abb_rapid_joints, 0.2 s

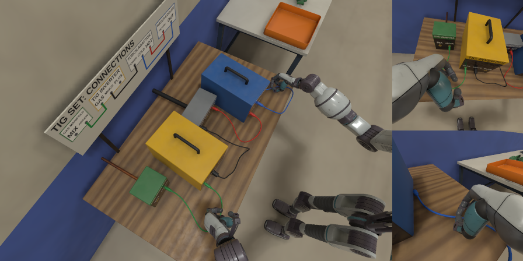R joints 3 27 21 99 26 -56 47, 599 -578 14, 39 31 -86, 63 -78 0, 0, tips 24 47 134, 28 65 136, 9 55 79. L joints 45 71 -37 117 85 -71 66, 554 292 274, -29 -60 -75, -86 -18 48, 11, tips 24 -36 133, 26 -81 135, 9 -54 93. Torso joints 561. Base. Camera 648 390 1211, 19 -35 -92, -88 -48 0
T_ROB_R: MoveAbsJ [3.3,27.2,21.1,98.7,25.6,-55.7,46.9], vmax, fine, tool0;
T_ROB_R: g_MoveTo 0.0;
T_ROB_R: Set_thumb [24.1,47.4,134.1];
T_ROB_R: Set_index [27.7,64.8,136.3];
T_ROB_R: Set_middle [8.9,55.3,78.9];
T_ROB_L: MoveAbsJ [45.4,71.2,-36.8,116.7,84.8,-70.9,65.8], vmax, fine, tool0;
T_ROB_L: g_MoveTo 11.3;
T_ROB_L: Set_thumb [24.4,-35.9,132.9];
T_ROB_L: Set_index [26.2,-80.9,135.4];
T_ROB_L: Set_middle [8.9,-54.3,92.6];
Set_torso [561.3];
Set_base [0.0,0.0,0.0];

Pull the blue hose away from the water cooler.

T_ROB_R: MoveAbsJ [1.9,29.7,22.5,96.9,30.6,-54.1,43.7], vmax, fine, tool0;
T_ROB_R: g_MoveTo 0.5;
T_ROB_R: Set_thumb [27.1,68.4,121.1];
T_ROB_R: Set_index [31.7,44.8,121.3];
T_ROB_R: Set_middle [8.9,56.4,79.0];
T_ROB_L: g_MoveTo 11.7;
T_ROB_L: Set_thumb [24.6,-35.7,133.0];
T_ROB_L: Set_index [25.6,-81.7,134.9];
T_ROB_L: Set_middle [8.9,-54.2,92.0];
Set_base [0.0,0.2,0.0];
